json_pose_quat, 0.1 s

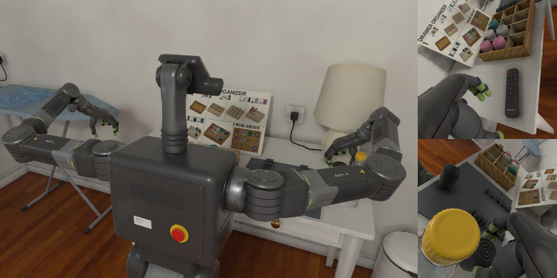R 540 -411 112, 0 0 -100, -1 100 0, 45, tips 15 15 124, 24 76 125, 6 74 125, -10 42 57, -22 42 51. L 376 545 167, 0 0 -100, -64 77 0, 61, tips 15 -9 125, 24 -85 126, 6 -85 126, -10 -40 66, -21 -39 60. Camera -473 -321 738, 80 35 -48, 38 -92 -4
{"right": {"position": [0.540, -0.411, 0.112], "rotation": [0.002, -0.005, 1.000, -0.002], "gripper": 0.045, "thumb": [0.015, 0.015, 0.124], "index": [0.024, 0.076, 0.125], "middle": [0.006, 0.074, 0.125], "ring": [-0.010, 0.042, 0.057], "little": [-0.022, 0.042, 0.051]}, "left": {"position": [0.376, 0.545, 0.167], "rotation": [0.002, -0.342, 0.940, -0.002], "gripper": 0.061, "thumb": [0.015, -0.009, 0.125], "index": [0.024, -0.085, 0.126], "middle": [0.006, -0.085, 0.126], "ring": [-0.010, -0.040, 0.066], "little": [-0.021, -0.039, 0.060]}}

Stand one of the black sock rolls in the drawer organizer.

{"right": {"position": [0.536, -0.378, 0.129], "rotation": [0.000, 0.026, 1.000, 0.002], "gripper": 0.030, "thumb": [0.016, 0.027, 0.122], "index": [0.023, 0.069, 0.124], "middle": [0.006, 0.069, 0.124], "ring": [-0.010, 0.041, 0.057], "little": [-0.021, 0.042, 0.051]}, "left": {"gripper": 0.062, "thumb": [0.015, -0.008, 0.125], "index": [0.024, -0.084, 0.126], "middle": [0.006, -0.085, 0.125], "little": [-0.021, -0.040, 0.059]}}
